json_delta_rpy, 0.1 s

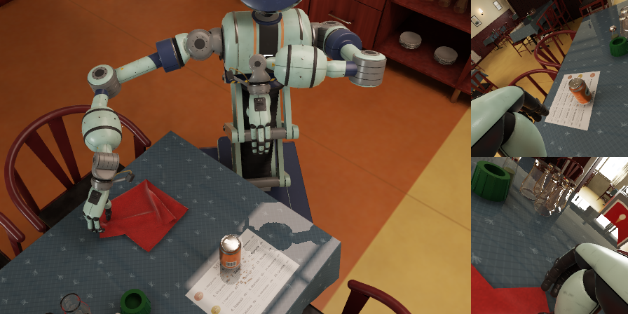R 551 -577 37, -1 1 -100, 86 -51 -1, 28, tips 15 25 124, 24 68 125, 7 68 125, -10 40 66. L 445 -86 286, 0 0 -100, -100 0 0, 96, tips 15 12 123, 21 -106 124, 4 -106 125, -13 -107 122. Camera 1411 -251 1384, -63 7 -78, 10 99 1

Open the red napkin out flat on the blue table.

{"right": {"position": {"x": 3.4, "y": 0.0, "z": 0.4}, "rotation": {"roll": 0.1, "pitch": 0.0, "yaw": -3.0}, "grip": 0.30}}
